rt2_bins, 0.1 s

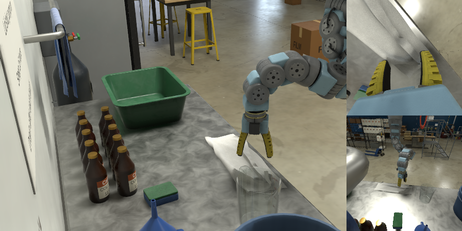R 170 442 77, 0 0 -100, -84 -54 0, 73. Base. Camera -554 1423 783, 68 -60 -42, -68 -73 -7

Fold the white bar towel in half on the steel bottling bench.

0 131 127 128 129 128 131 54 128 128 128
